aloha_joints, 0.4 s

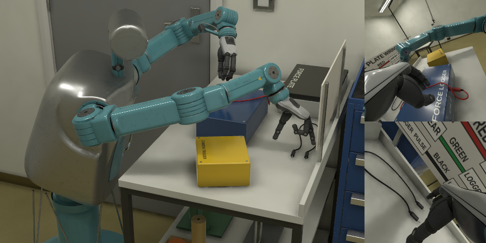R joints 129 5 -99 52 75 -79 55, 757 -86 54, -5 -11 -99, 99 -16 -3, 72, tips 15 -12 123, 16 106 124, 6 44 75. L joints 134 59 -82 103 132 -69 -11, 516 162 161, -16 -27 -95, -44 88 -17, 24, tips 15 -27 124, 21 -66 125, 4 -66 125. Torso joints 70. Base. Camera 635 -1797 929, -12 89 -43, 99 13 -2
[2.333, 1.025, -1.439, 1.795, 2.307, -1.209, -0.198, 0.25, 0.015, -0.027, 0.124, 0.021, -0.066, 0.125, 0.004, -0.066, 0.125, 2.250, 0.094, -1.732, 0.905, 1.308, -1.380, 0.954, 0.75, 0.015, -0.012, 0.123, 0.016, 0.106, 0.124, 0.006, 0.044, 0.075, 0.070, 0.000, 0.000, 0.000]

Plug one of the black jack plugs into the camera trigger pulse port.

[2.333, 1.026, -1.439, 1.795, 2.307, -1.209, -0.198, 0.25, 0.015, -0.027, 0.124, 0.021, -0.067, 0.125, 0.004, -0.066, 0.125, 2.235, 0.101, -1.736, 0.924, 1.295, -1.370, 0.973, 0.50, 0.015, 0.004, 0.123, 0.015, 0.088, 0.123, 0.006, 0.044, 0.075, 0.070, 0.000, 0.000, 0.001]
